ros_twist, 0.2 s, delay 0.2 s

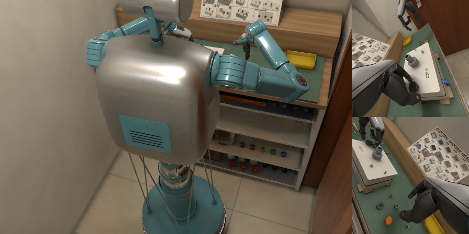R 499 -216 978, 0 0 -100, 94 34 0, 25, tips 15 19 124, 16 75 126, 6 44 74. L 535 95 933, 0 0 -100, -45 89 0, 25, tips 15 -19 124, 15 -74 125, 7 -44 74. Base. Camera -765 -413 1984, 60 29 -74, 32 -94 -10

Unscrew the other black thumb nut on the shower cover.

right_twist: {linear: {x: 0.000, y: 0.000, z: 0.000}, angular: {x: 0.00, y: 0.00, z: 0.00}}
right_gripper: {position: 0.025}
right_thumb: {thumb_x: 0.000, thumb_y: 0.000, thumb_z: 0.000}
right_index: {index_x: 0.000, index_y: 0.000, index_z: 0.000}
right_middle: {middle_x: 0.000, middle_y: 0.000, middle_z: 0.000}
left_twist: {linear: {x: 0.000, y: 0.000, z: 0.000}, angular: {x: 0.00, y: 0.00, z: 0.00}}
left_gripper: {position: 0.024}
left_thumb: {thumb_x: -0.001, thumb_y: -0.015, thumb_z: 0.000}
left_index: {index_x: 0.000, index_y: 0.010, index_z: 0.000}
left_middle: {middle_x: 0.000, middle_y: 0.000, middle_z: 0.000}
cmd_vel: {linear: {x: 0.000, y: 0.000}, angular: {z: 0.00}}
